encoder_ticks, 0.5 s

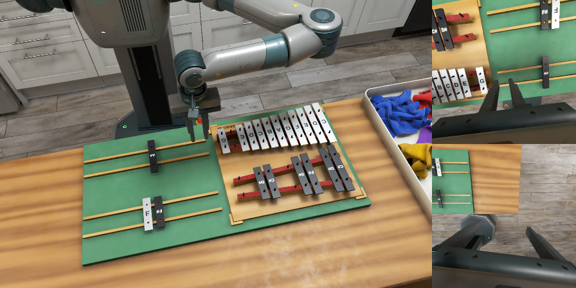R joints -16 135 28 110 132 -80 34, 480 -364 1141, 0 0 -100, 0 -100 0, 128. L joints 93 49 -91 127 92 -91 86, 480 221 899, 0 1 -100, 14 -99 -1, 28. Torso joints 628. Base. Camera 1095 259 1727, -57 1 -82, 6 100 -3
1865,3583,2363,3302,3551,1135,2436,128,3103,2606,1018,3497,3094,1018,3030,28,628,0,0,2048

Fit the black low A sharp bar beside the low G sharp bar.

1865,3583,2363,3304,3551,1136,2437,128,3074,2394,1016,3421,3066,1030,3166,28,628,0,0,2048
